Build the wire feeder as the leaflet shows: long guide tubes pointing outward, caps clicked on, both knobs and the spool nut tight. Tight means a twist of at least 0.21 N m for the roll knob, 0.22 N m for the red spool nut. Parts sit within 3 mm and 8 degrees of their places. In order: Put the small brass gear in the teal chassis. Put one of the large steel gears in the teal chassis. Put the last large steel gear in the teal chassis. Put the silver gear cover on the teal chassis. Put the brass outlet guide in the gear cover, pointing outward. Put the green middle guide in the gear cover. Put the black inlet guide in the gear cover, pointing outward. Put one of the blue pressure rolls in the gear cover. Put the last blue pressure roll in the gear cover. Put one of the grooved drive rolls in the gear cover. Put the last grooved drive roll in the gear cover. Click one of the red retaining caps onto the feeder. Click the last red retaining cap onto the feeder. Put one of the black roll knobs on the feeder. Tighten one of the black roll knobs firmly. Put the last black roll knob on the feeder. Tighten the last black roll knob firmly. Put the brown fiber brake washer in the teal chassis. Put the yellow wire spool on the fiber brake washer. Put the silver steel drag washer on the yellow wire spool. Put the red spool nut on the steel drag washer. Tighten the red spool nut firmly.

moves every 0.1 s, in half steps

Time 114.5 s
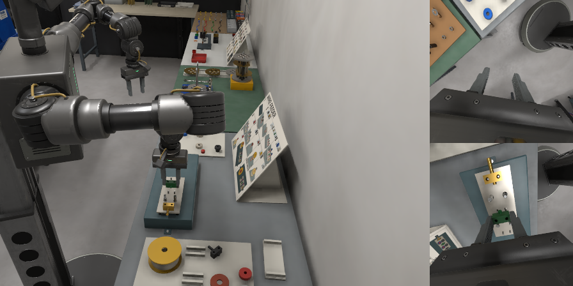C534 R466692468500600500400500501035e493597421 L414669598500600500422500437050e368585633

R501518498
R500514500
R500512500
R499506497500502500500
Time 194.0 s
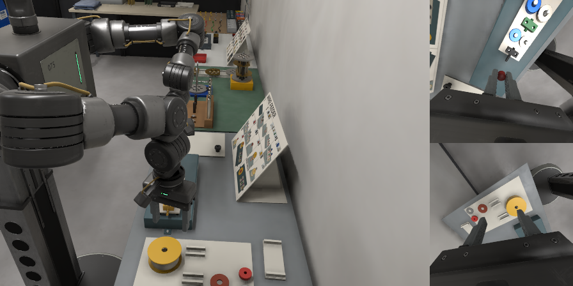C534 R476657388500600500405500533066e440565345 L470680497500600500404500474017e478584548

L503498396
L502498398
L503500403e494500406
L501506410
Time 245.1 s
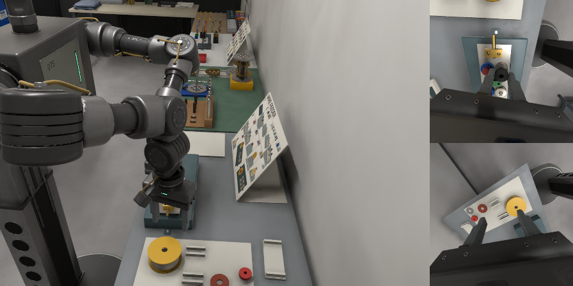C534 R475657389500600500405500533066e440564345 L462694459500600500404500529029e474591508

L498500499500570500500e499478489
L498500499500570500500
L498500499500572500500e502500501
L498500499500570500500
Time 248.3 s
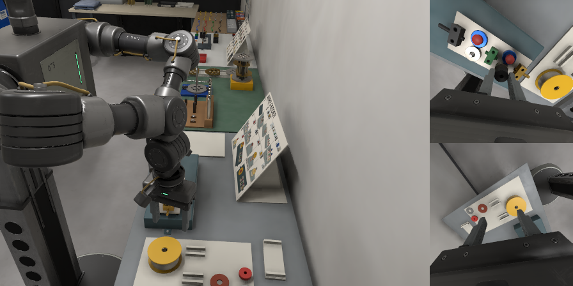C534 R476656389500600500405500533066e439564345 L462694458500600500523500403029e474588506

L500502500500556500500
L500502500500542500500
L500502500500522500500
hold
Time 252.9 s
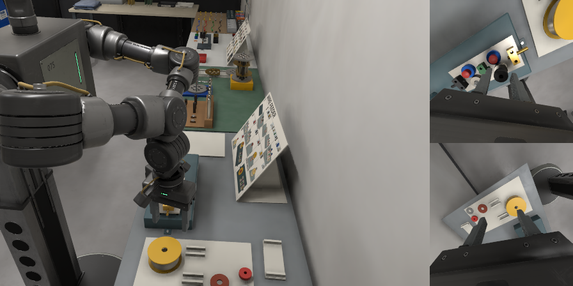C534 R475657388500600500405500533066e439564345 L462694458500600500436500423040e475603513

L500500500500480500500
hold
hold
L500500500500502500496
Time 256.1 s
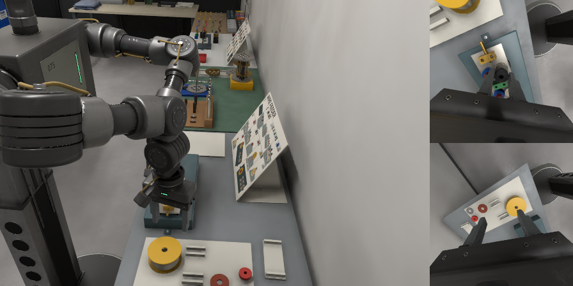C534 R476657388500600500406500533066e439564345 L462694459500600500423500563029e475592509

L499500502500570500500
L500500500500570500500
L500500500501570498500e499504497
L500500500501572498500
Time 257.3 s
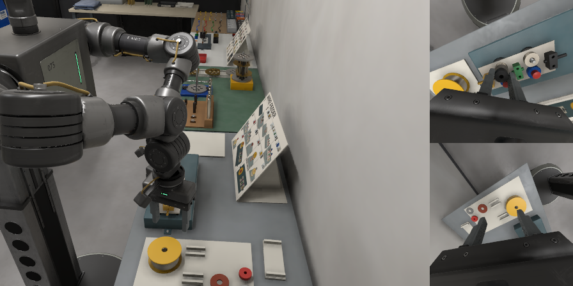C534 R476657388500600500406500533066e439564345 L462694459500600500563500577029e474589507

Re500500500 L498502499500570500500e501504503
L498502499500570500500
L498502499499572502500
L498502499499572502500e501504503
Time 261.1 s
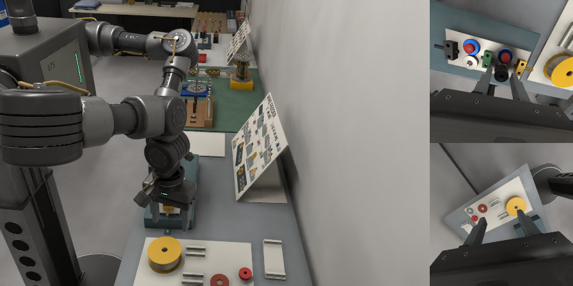C534 R476657388500600500406500533066e439564345 L462695459500600500503500400040e473587505

L500500500500444500500
L500500500500420500500
L500500500500404500500
L500500500500398500500
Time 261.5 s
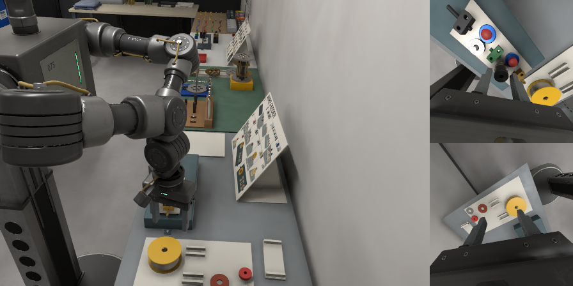C534 R476656388500600500405500533066e439564345 L462695458500600500560500420040e474591507

L497502501500398500500
L500500500500398500500
L500500500500396500500
L500500500500398500500
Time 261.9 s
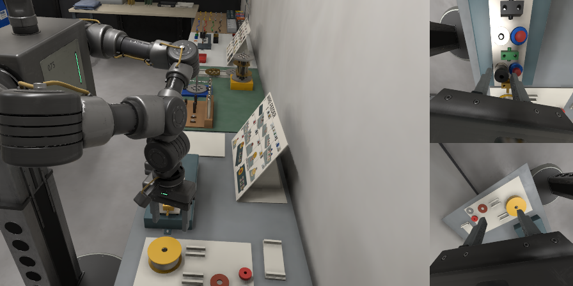C534 R476657388500600500405500533066e439564345 L462695459500600500599500483040e475597510

L500500500500398500500
L500500500500398500500
L500500500500396500500e500504500
L499500502500398500500e499494496
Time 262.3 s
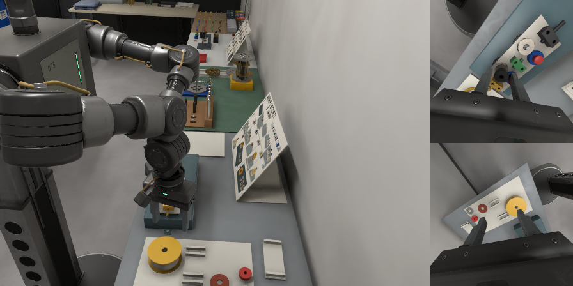C534 R476657389500600500406500533066e439564345 L462695459500600500583500556040e475601512

L499500502502398501500e499496496
L498500499500398500500e499496496
L498500499500398500500
L500498500500398500500e500500500
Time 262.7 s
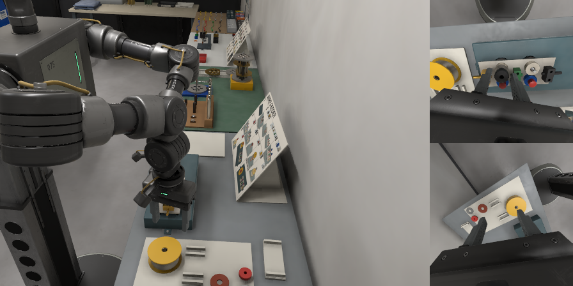C534 R476656388500600500405500533066e440564345 L462695458500600500522500597040e475600512

L499502502500398500500e501498498
L500500500500396500500e501500498
L500500500500396500500e499498496
L500498500502398501500
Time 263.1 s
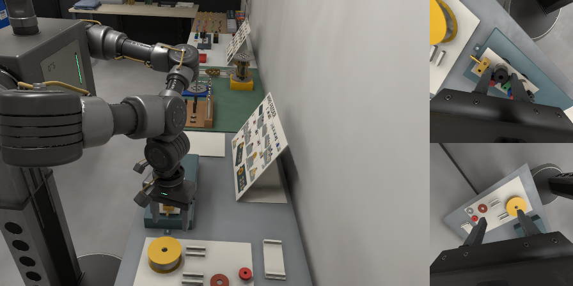C534 R476656388500600500406500533066e439564345 L462695459500600500449500586040e475600512

L500500500500400500500e499500497
L499500502500398500500e500498500
L499500502500396500500e500500500
L498500499500396500500e501498498
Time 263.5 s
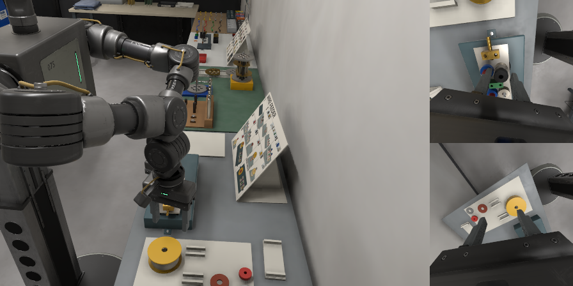C534 R476657388500600500405500533066e440564345 L462695459500600500404500527040e475600512

L500500500500398500500
L500498500500398500500e500500500
L500498500500398500500e500496500
L500500500500396500500
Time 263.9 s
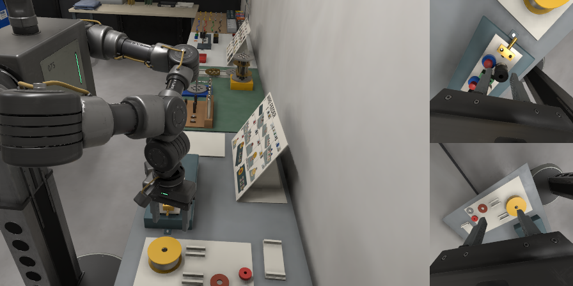C534 R475657388500600500406500533066e439564345 L462695458500600500411500454040e475600512

L500502500499406502500
L499500502499428502500e500512506
L499500502500452500500
hold
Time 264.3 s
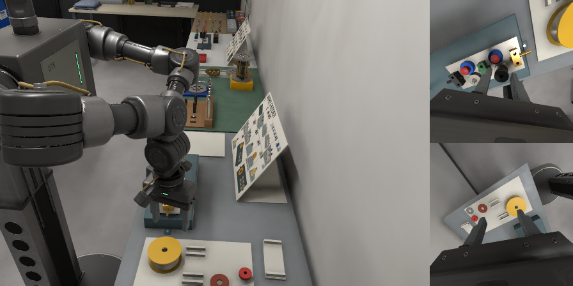C534 R476657389500600500405500533066e439564345 L462695459500600500442500418040e475603513

L500500500500494500500
hold
L500500500
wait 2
L498500499500502500496
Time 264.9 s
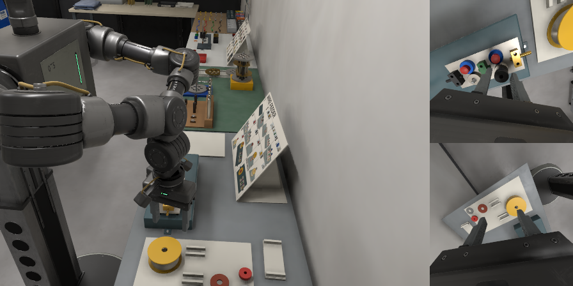C534 R476657388500600500405500533066e439564345 L462695459500600500443500418040e475604513

hold
hold
L500500500500500500496
hold
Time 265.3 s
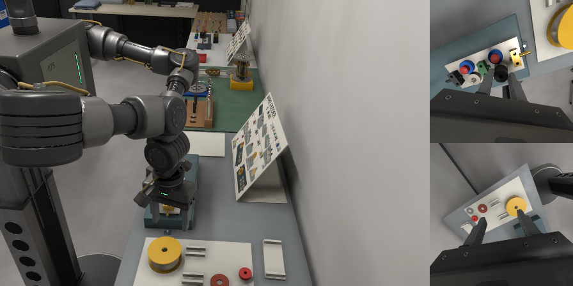C534 R476657388500600500405500533066e439564345 L462695458500600500442500418032e475604513

L499500502500500500496
hold
L500500500500500500496
hold
hold
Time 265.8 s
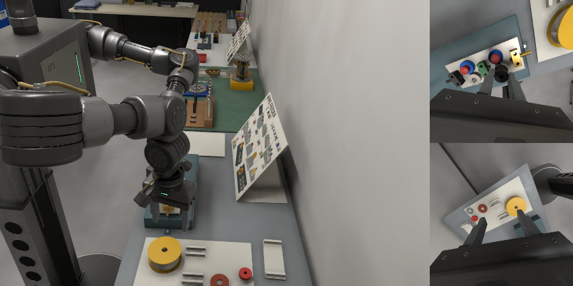C534 R475656388500600500405500533066e439564345 L462695459500600500442500418029e475604513

hold
hold
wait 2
L500500500500514500500
L500500500500530500500
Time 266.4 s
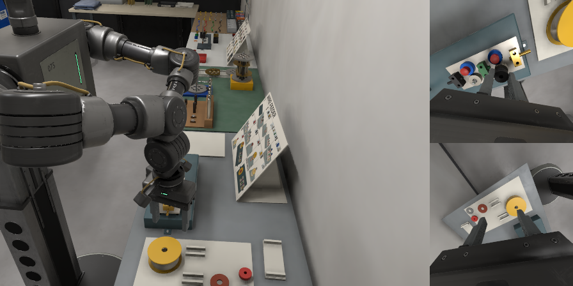C534 R475656388500600500406500533066e439564345 L462695459500600500437500423029e475603513

L500498500500550500500
L500498500500564500500
L500500500500570500500
L500500500500570500500e500480494
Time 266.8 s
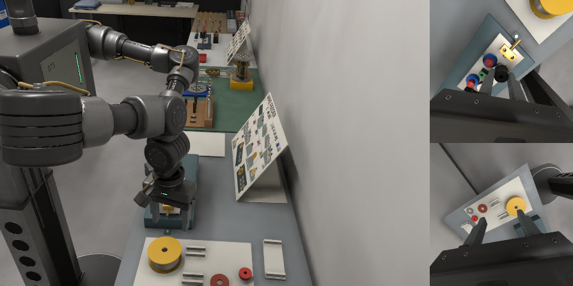C534 R475656388500600500405500533066e439564345 L462695459500600500409500459029e475601512

L500498500500570500500
L498498499500570500500
L498498499500570500500
L498498499500570500500
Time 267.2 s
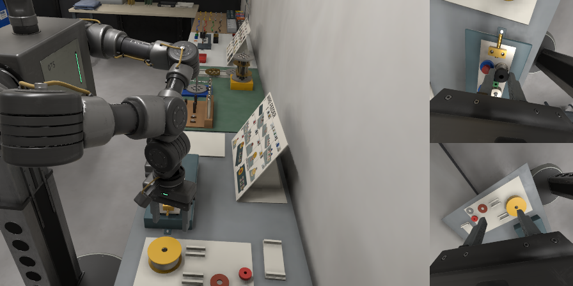C534 R476657389500600500405500533066e440564345 L462695459500600500401500510029e475597510

L498498499500570500500e499478491
L498498499500570500500
L498498499500570500500
L498498499500570500500
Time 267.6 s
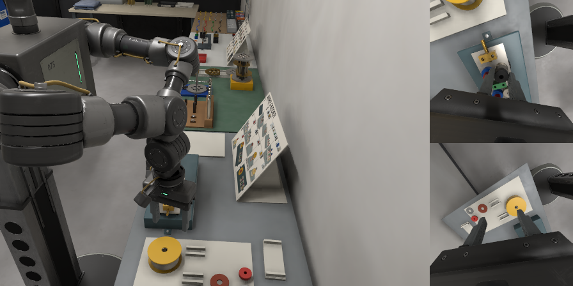C534 R476657388500600500405500533066e440564345 L462695459500600500418500558029e475594509

L498498499500570500500e497480491
L498498499500572500500
L498498499500570500500
Re500502500 L498498499500570500500e500498500
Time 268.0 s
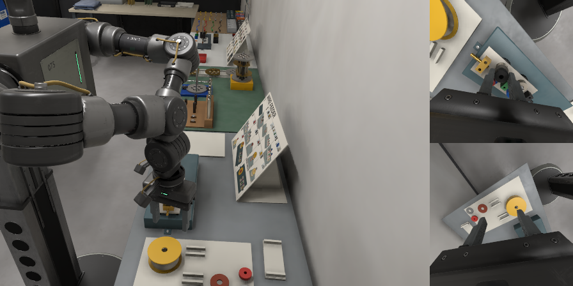C534 R476657388500600500405500533066e440564345 L462695459500600500459500591029e474590507

L498498499500570500500
L498498499499570502500
L498498499499572502500e502498501
Re500500500 L498498499500570500500e501504504
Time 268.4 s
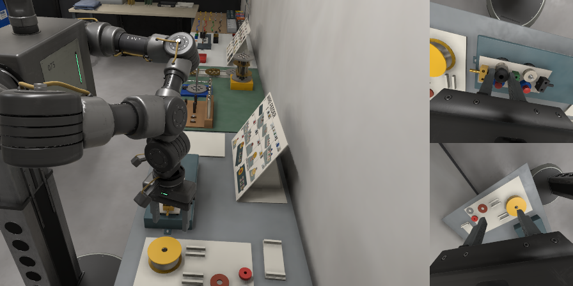C534 R476657388500600500406500533066e440564345 L462695459500600500510500599029e474590507

L498498499500570500500
Re500500500 L498498499500570500500e499500502
Re500500500 L498498499500570500500e503506505
L498498499500570500500
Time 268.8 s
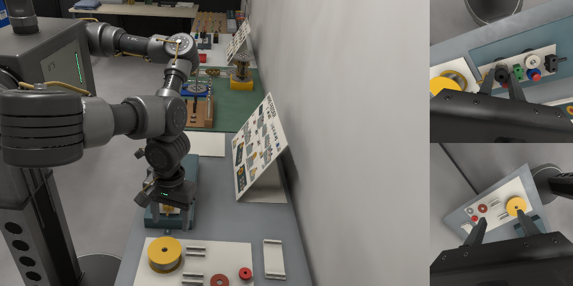C534 R476657388500600500405500533066e439564345 L462695459500600500558500581029e474590507

L497498501500570500500e502500501
Re500500500 L497498501500570500500e503504505
L497498501500570500500
L498498499500570500500
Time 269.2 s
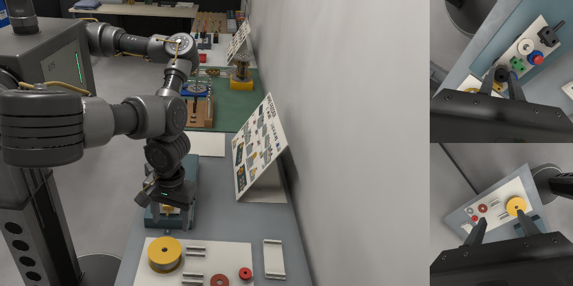C534 R476657388500600500406500533066e439564345 L462695459500600500591500541029e474590507

Re500500500 L498498499500572500500e501500503
L498498499500570500500
L497498501500570500500
L497498501500570500500e503506505
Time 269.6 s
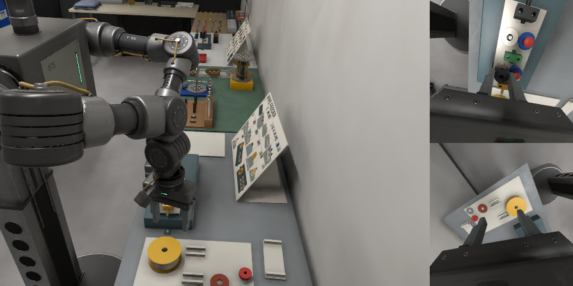C534 R476657388500600500405500533066e439564345 L462695458500600500599500490029e474589506

L499498502500570500500
L499498502499570502500
L499498502499570502500e501504504
L499498502500570500500
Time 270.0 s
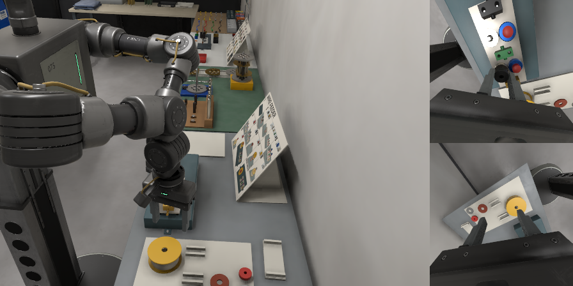C534 R476657388500600500406500533066e439564345 L462695458500600500581500442029e474590507

L499498502500570500500
L499498502500570500500e502498501
L499498502500570500500e503506505
L500498500500570500500
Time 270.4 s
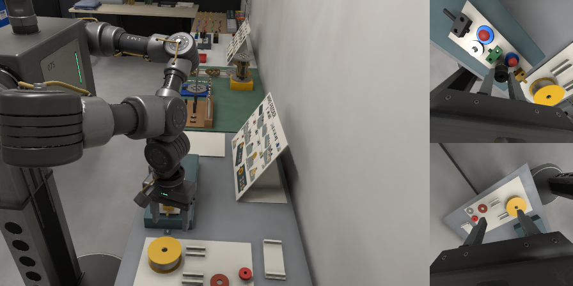C534 R476657388500600500406500533066e440564345 L462695458500600500547500412029e474590507

L500496500500570500500
L500496500500568500500
L500496500500556500500
L500496500500540500500
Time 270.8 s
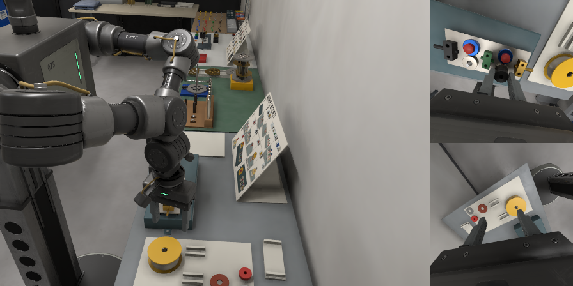C534 R476657388500600500405500533066e440564345 L462695458500600500501500400029e473587505

L500496500500520500500
L500496500500508500500
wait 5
L500494500
hold
hold
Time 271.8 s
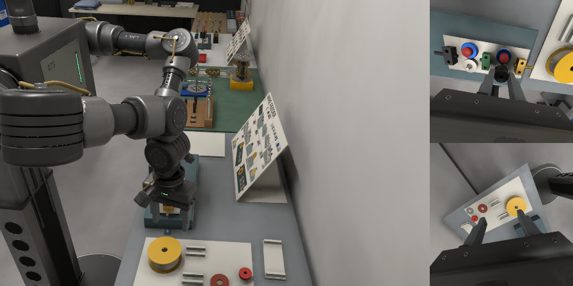C534 R476657388500600500406500533066e440564345 L462695459500600500491500400029e473586504

L500492500500500500514
L500492500500500500511
hold
hold
hold
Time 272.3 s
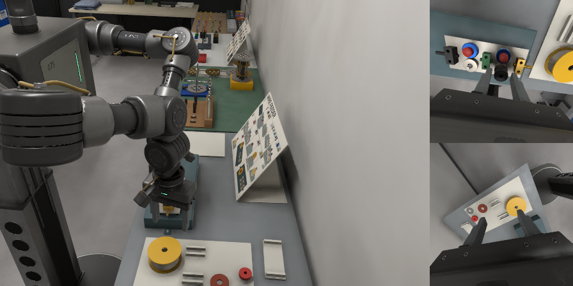C534 R475656388500600500406500533066e440564345 L462694458500600500491500400040e473585505

hold
L499502502500496500500
L497500501500488500500
L498498499500476500500
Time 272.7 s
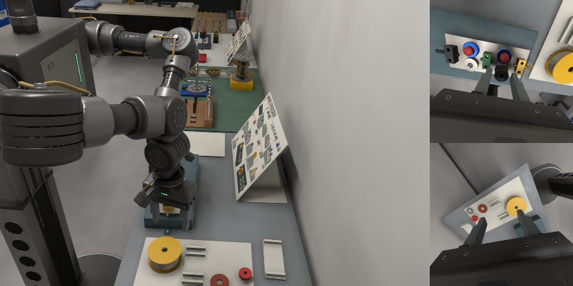C534 R476657388500600500406500533066e440564345 L462694459500600500493500400040e473586505

L500498500500460500500
L500500500500440500500
L500500500500418500500
L500500500500404500500
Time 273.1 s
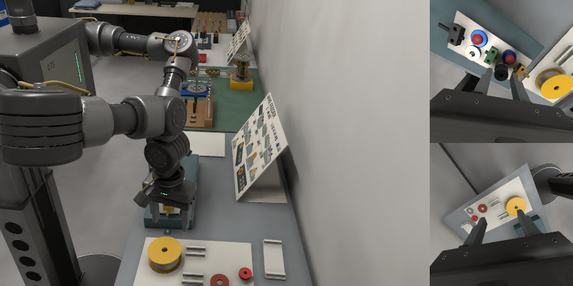C534 R475657388500600500405500533066e440564345 L462694458500600500538500407040e474589507

L500500500500400500500
L497500501500398500500
L499500502500396500500
L500500500500396500500
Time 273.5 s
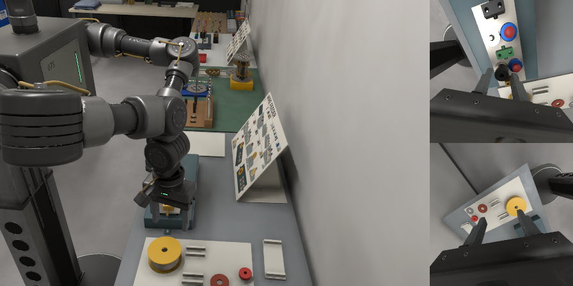C534 R475657388500600500405500533066e440564345 L462694459500600500591500458040e475595510

L500500500500398500500
L500500500502398501500
L500500500502398501500
L500500500501400498500e500500500
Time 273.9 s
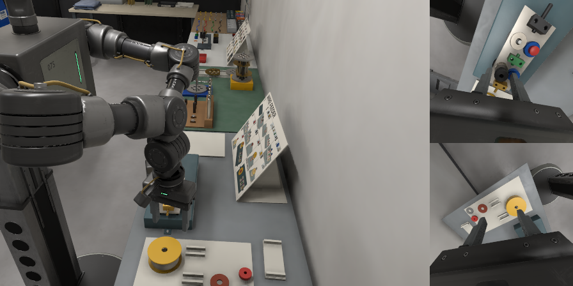C534 R476657388500600500406500533066e440564345 L462694459499600500597501523040e475600512

L500500500501398498500
L498500499500396500500e501498498
L498500499500398500500e500494500
L499500502500398500500
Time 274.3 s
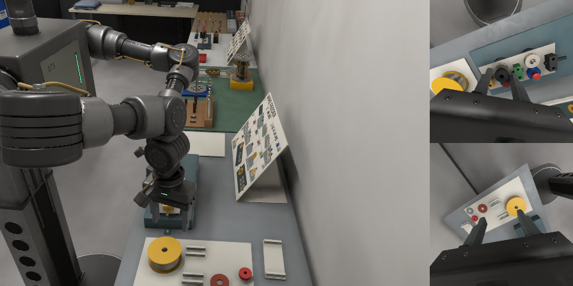C534 R475657388500600500406500533066e439564345 L462694459500600500547500588040e475600512

L500498500500398500500e500494500
L499500502500398500500
L500498500500398500500e501498498
L500500500500396500500e501496498
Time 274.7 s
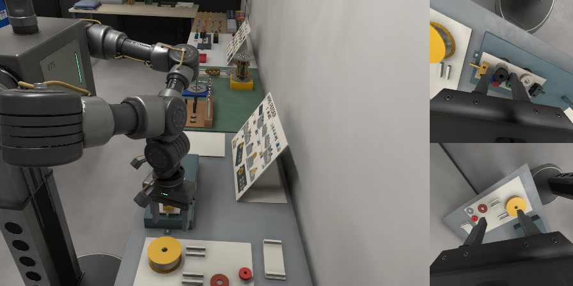C534 R476657388500600500405500533066e439564345 L462694458500600500482500598040e475600512

L502500501502398501500
L500500500500398500500e499494497
L499500502500398500500
L499500502500398500500e500500500
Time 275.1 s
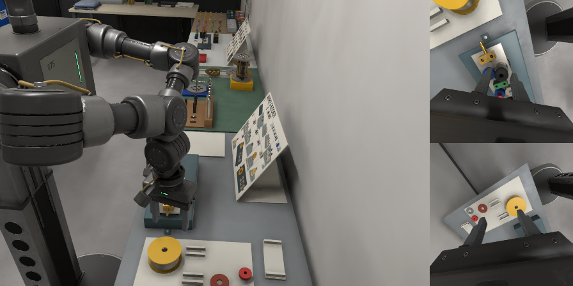C534 R476656388500600500405500533066e440564345 L462694458500600500414500552040e475599512

L499502502499398502500e501498498
L500498500500398500500
L501498498500396500500e500500500
L498500499500398500500e501500498
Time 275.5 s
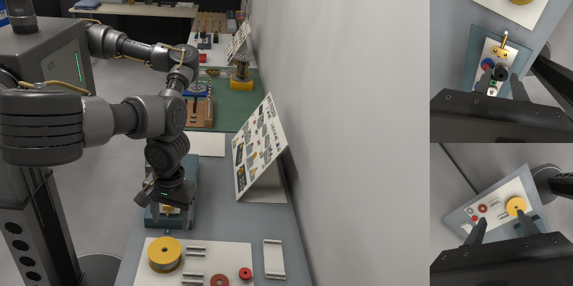C534 R476657388500600500405500533066e440564345 L462694458500600500402500478040e475600512

L499500502500398500500
L500500500500408500500
L499500502500430500500
L499500502500456500500e499504502
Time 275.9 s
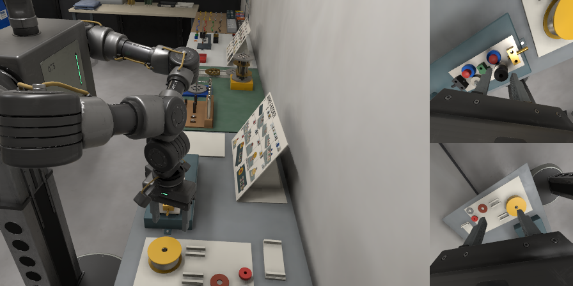C534 R476656388500600500406500533066e439564345 L462694459500600500436500423040e475603513

L500500500500480500500
hold
hold
hold
